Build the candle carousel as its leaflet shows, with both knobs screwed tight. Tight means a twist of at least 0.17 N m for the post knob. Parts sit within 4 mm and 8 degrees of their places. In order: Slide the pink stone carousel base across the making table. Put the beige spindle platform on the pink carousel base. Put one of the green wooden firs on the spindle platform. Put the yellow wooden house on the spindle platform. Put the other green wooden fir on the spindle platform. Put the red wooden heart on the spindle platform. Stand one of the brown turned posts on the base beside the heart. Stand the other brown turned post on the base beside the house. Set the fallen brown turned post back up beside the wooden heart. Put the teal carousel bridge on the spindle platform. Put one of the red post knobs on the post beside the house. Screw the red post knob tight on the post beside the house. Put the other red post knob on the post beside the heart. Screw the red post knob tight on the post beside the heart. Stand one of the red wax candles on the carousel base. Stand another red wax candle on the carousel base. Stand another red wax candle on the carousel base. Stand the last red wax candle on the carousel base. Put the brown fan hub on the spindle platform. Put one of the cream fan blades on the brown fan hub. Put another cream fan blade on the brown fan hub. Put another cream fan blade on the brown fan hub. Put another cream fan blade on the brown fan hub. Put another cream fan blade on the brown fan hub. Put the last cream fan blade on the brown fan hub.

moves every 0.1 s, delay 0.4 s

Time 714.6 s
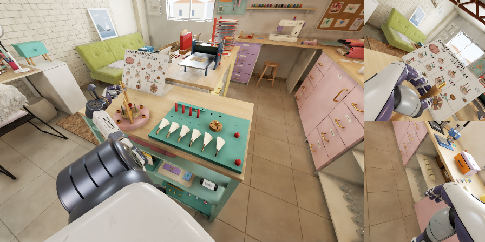C542 R613575276500600500592500538096t515488623i521606624m504606625r487607622l472604602e626541191 L413598427571510569570502428008t514465624i524442625m506442625r490457556l478458551e451623323 E551542

hold
L499501500
hold
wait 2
L500499500498500500500
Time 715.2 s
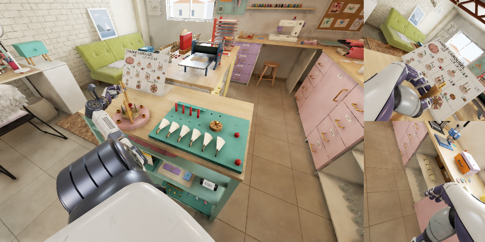C542 R613575276500600500592500538096t515488623i521606624m504606625r487607622l472604602e626541191 L413598427571510569570502428008t514465624i524442625m506442625r490457556l478458551e451623322 E551542

L500498500497501499500
hold
hold
hold
hold
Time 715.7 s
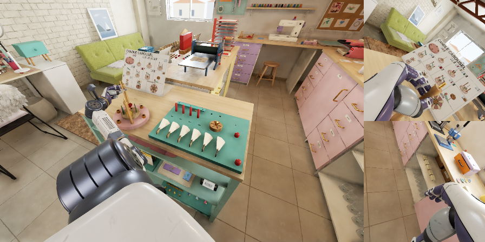C542 R613575276500600500592500538096t515488623i521606624m504606625r487607622l472604602e626541191 L412598427571510569570501428008t514465624i524442625m506442625r490457556l478458551e450623322 E551542

hold
L501501499
L501503499
L501503500
L500503500
L500504500
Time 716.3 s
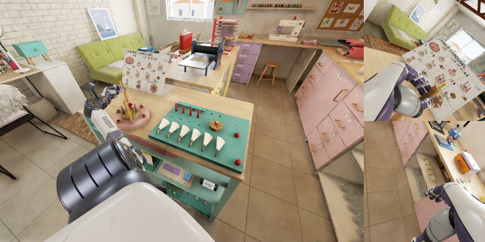C542 R613575276500600500592500538096t515488623i521606624m504606625r487607622l472604602e626541191 L412598427572511568569499428008t514465624i524442625m506442625r490457556l478458551e449623323 E551542

L500505500
L500500500
L500499501
hold
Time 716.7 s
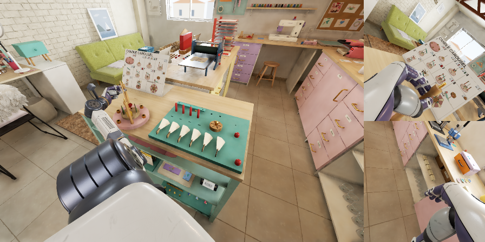C542 R613575276500600500592500538096t515488623i521606624m504606625r487607622l472604602e626541192 L413598427572511568569499428008t515465624i524442625m506442625r490457556l478458551e450623322 E551542

hold
hold
hold
hold
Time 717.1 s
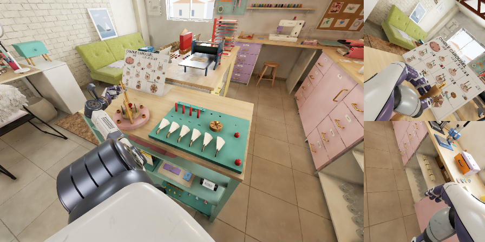C542 R613575276500600500592500538096t515488623i521606624m504606625r487607622l472604602e626541191 L413598427572511568569499428008t515465624i524442625m506442625r490457556l478458551e450623322 E551542

L500499500
L499498500
hold
L499500499
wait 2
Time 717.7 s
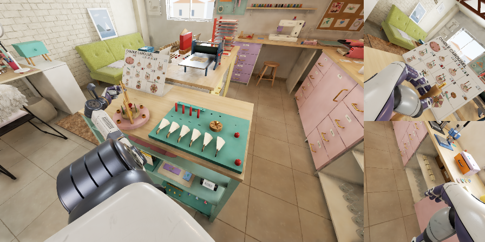C542 R613575276500600500592500538096t515488623i521606624m504606625r487607622l472604602e626541191 L413598427572511568569499428008t515465624i524443625m506442625r490457556l478458551e450623322 E551542

hold
L499500500
L498501500
hold
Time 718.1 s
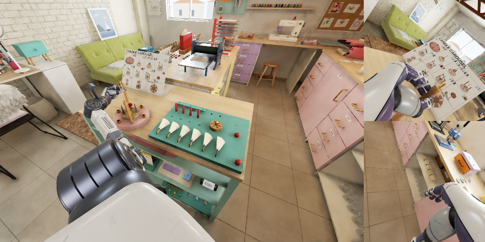C542 R613575276500600500592500538096t515488623i521606624m504606625r487607622l472604602e626541191 L412598427572511568569499428008t515465624i524443625m506442625r490457556l478458551e450623322 E551542

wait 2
L500500499
L500501499
L500503500
L500503500
L500504500
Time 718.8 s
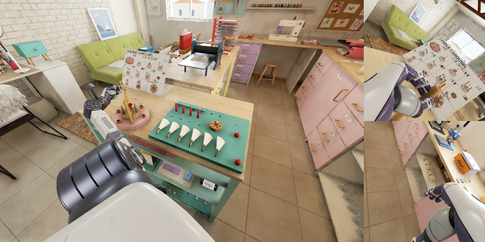C542 R613575276500600500592500538096t515488623i521606624m504606625r487607622l472604602e626541191 L412598427572511568569499428008t515465624i524443625m506442625r490457556l478458551e449623322 E551542

L500505500
L500506500
L500507500
L500507500
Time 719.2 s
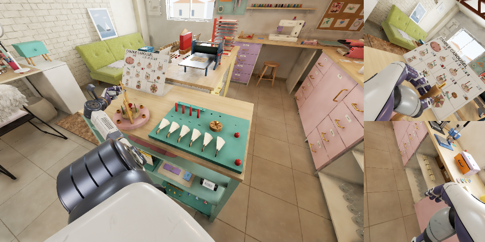C542 R613575276500600500592500538096t515488623i521606624m504606625r487607622l472604602e626541191 L412599427572511568569499428008t515465624i524443625m506442625r490457556l478458551e449623322 E551542

L500507500
L500506500
hold
L500500500
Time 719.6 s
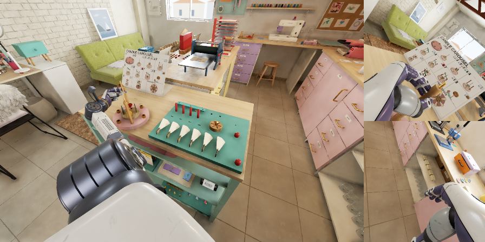C542 R613575276500600500592500538096t515488623i521606624m504606625r487607622l472604602e626541191 L412602427572511568569499427008t515465624i524443625m506442625r490457556l478458551e450624322 E551542

hold
hold
hold
hold
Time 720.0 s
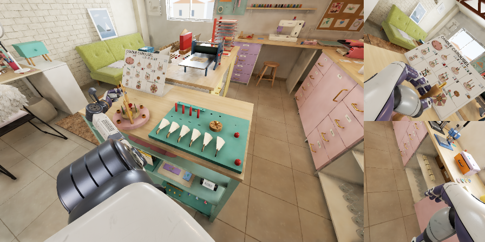C542 R613575276500600500592500538096t515488623i521606624m504606625r487607622l472604602e625541192 L412603427572511569569500428008t515465624i524442625m506442625r490457556l478458551e450624322 E551542

hold
Lt500491498i499505498m500505498
Lt500497499i500502499m500502499
Lt500501500i500499500m500499500
Lt500503500i500496500m500496500
Lt500505500i500494500m500494500
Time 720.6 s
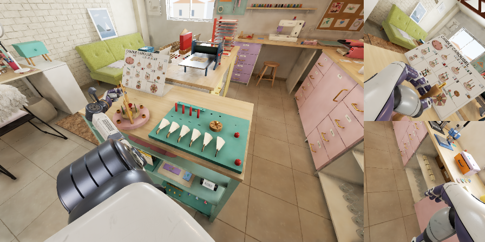C542 R613575276500600500592500538096t515488623i521606624m504606625r487607622l472604602e626541192 L412603427572511568569499428008t515465624i524443625m506442625r490457556l478458551e450624321 E551542

Lt500514500i500485500m500485500r500501502l500501501
Lt500512500r500502506l501502505
Lr500501504l500502504
Lt500502500l500500504
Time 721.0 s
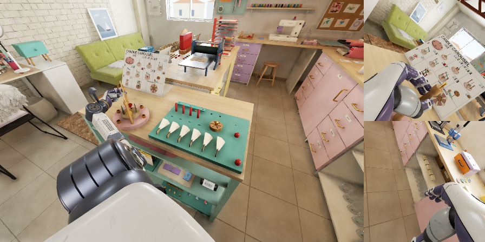C542 R613575276500600500592500538096t515488623i521606624m504606625r487607622l472604602e626541191 L412603427572511568569499428014t515468624i524440625m506440625r490457556l478458551e450624321 E551542

Lr500502504l500501504
Ll501501504
hold
L498499499r500500502
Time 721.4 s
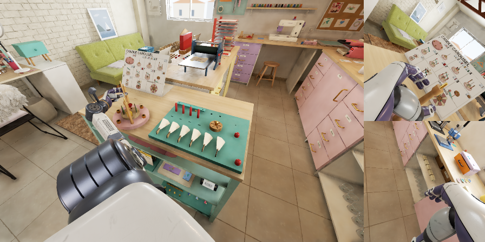C542 R613575276500600500592500538096t515488623i521606624m504606625r487607622l472604602e626541191 L412603427572511568569499428040t515481624i524426625m506426625r490459561l478460555e450624321 E551542

L491498493
L485495487r500499501
L484489485
L487482486
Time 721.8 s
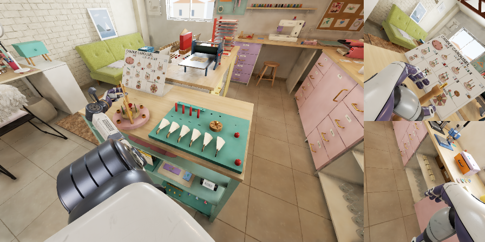C542 R613575276500600500592500538096t515488623i521606624m504606625r487607622l472604602e626541191 L412603427572511568569499428040t515481624i524426625m506426625r490461564l479461559e450624321 E551542

L489473487
L489469488
L492474491
L495485495
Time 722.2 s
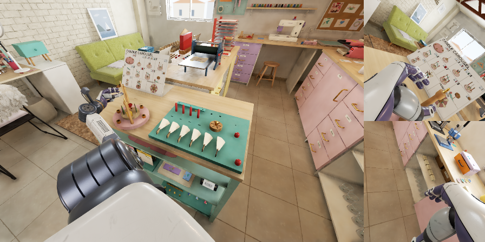C542 R613575276500600500592500538096t515488623i521606624m504606625r487607622l472604602e626541191 L407600422572511569569499428040t515481624i524426625m506426625r490460566l479461559e447624320 E551542

hold
L499498500
hold
hold
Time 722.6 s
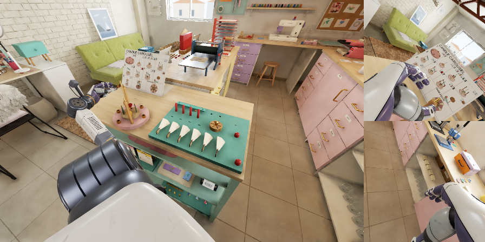C542 R613575276500600500592500538096t515488623i521606624m504606625r487607622l472604602e626541192 L403589418572511568569499428040t515481624i524426625m506426625r490460566l479461559e442622320 E551542

hold
R500498500 L500499500
R500494500e500494500 L500494500e500493501
R500487500e500487500 L500487500e500486501
R500481500e500480500 L500481500e500480500
R500476500e500477500 L500477500e499478500
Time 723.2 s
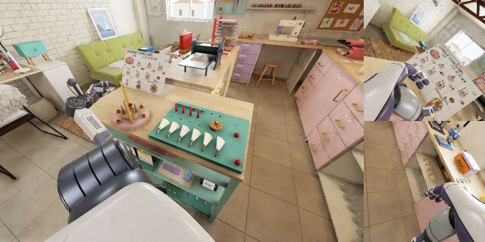C542 R613575276500600500592500538096t515488623i521606624m504606625r487607622l472604602e626541191 L402588417572511568569499428040t515481624i524426625m506426625r490460566l479461559e442622320 E551542

R500473500e500475500 L500473500e499476501
R500473500e500476500 L500473500e499476502
R500477500e500477500 L500476500e500477501
R500478500e500478500 L500478500e500478500
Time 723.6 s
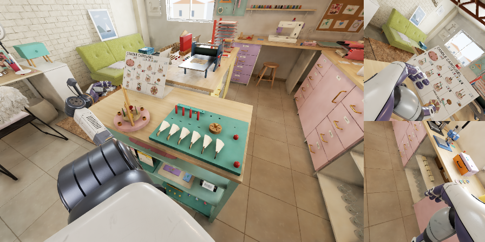C542 R613575276500600500592500538096t515488623i521606624m504606625r487607622l472604602e626542191 L402588417572511568569499428040t515481624i524426625m506426625r490460566l479461559e442623321 E551542

R500478500e500478500 L500477500e499477500
R500477500e500478500 L500478500e500478500
R500479500e500478500 L500479500e500478500
R500479500e500478500 L500479500e500478500
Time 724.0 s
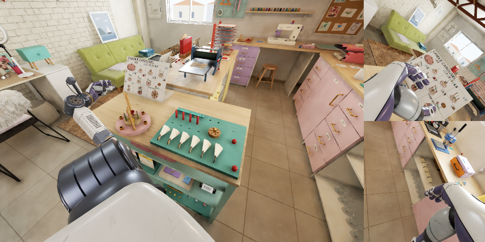C542 R613574276500600500592500538096t515488623i521606624m504606625r487607622l472604602e625541192 L402587417572511568569499428040t515481624i524426625m506426625r490460566l479461559e441622321 E551542

R500479500e500478500 L500479500e500478500
R500478500e500478500 L500478500e500478500
R500478500e500478500 L500478500e500478500
R500478500e500478500 L500478500e500478500
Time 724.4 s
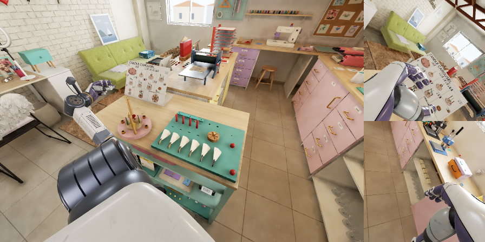C542 R613573276500600500592500538096t515488623i521606624m504606625r487607622l472604602e625541192 L402587417572511568569499428040t515481624i524426625m506426625r490460566l479461559e441622321 E551542

R500478500e500478500 L500478500e500478500
R500480500e500479500 L500480500e500478500
R500483500e501481500 L500483500e501479499
R500489500e501486499 L500489500e502484498
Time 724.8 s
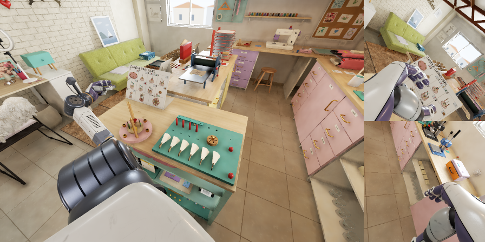C542 R613573276500600500592500538096t515488623i521606624m504606625r487607622l472604602e625541192 L402587417572511568569499428040t515481624i524426625m506426625r490460566l479461559e441622321 E551542

hold
hold
hold
hold
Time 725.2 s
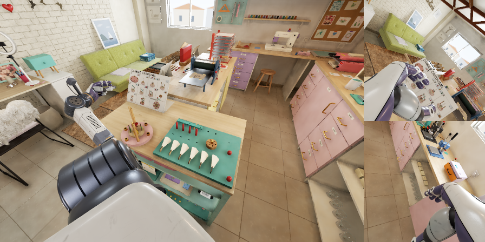C542 R613575276500600500592500538096t515488623i521606624m504606625r487607622l472604602e626542192 L402588417572511568569499428040t515481624i524426625m506426625r490460566l479461559e441622321 E551542

hold
L501500500500501501500t500501500i500499500m500499500
L508503501498503503500t500503500i500497500m500497500
L517508504495506506500
L531516507490512512500
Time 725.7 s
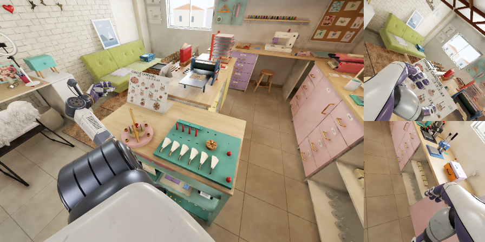C542 R613576276500600500592500538096t515488623i521606624m504606625r487607622l472604602e626541191 L402589417572511568569499428040t515481624i524426625m506426625r490460566l479461559e442622320 E551542

L543523509487517517500
L552527511487520520500
L556528512489519520500
L559530513490519520500
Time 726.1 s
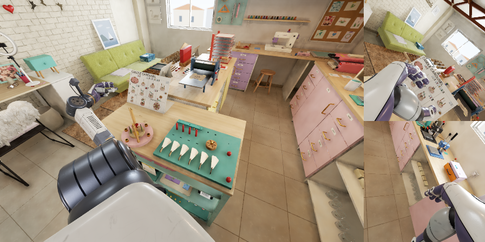C542 R613575276500600500592500538096t515488623i521606624m504606625r487607622l472604602e626541192 L406590418574516565566500425045t515483624i524423625m506423625r490460566l479461559e441622320 E551542

L559532512492517519500
L559532511494516518500
L559532509495516518500
L559532509496515518500
